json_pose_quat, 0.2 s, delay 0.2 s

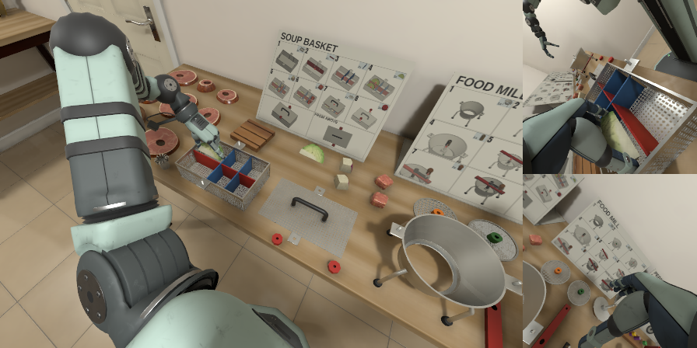R 502 -286 258, 0 0 -100, 100 0 0, 81, tips 13 -10 103, 18 89 104, 3 89 105, -11 90 102. L 384 450 63, 10 -1 -99, -11 99 -2, 55, tips 13 7 104, 12 -85 105, 5 -38 53, -8 -36 47. Base. Head 38 52. Camera 113 47 546, 48 37 -79, 61 -79 0
{"right": {"position": [0.502, -0.286, 0.258], "rotation": [0.000, -0.707, -0.707, 0.001], "gripper": 0.081, "thumb": [0.013, -0.010, 0.103], "index": [0.018, 0.089, 0.104], "middle": [0.003, 0.089, 0.105], "ring": [-0.011, 0.090, 0.102]}, "left": {"position": [0.384, 0.450, 0.063], "rotation": [0.052, -0.054, 0.997, -0.007], "gripper": 0.055, "thumb": [0.013, 0.007, 0.104], "index": [0.012, -0.085, 0.105], "middle": [0.005, -0.038, 0.053], "ring": [-0.008, -0.036, 0.047]}, "base": [0.000, 0.000, 0.000], "head": [0.658, 0.912]}

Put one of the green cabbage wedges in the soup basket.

{"right": {"position": [0.501, -0.286, 0.258]}, "left": {"position": [0.384, 0.449, 0.060], "gripper": 0.040, "thumb": [0.013, -0.010, 0.106], "index": [0.013, -0.073, 0.108]}}
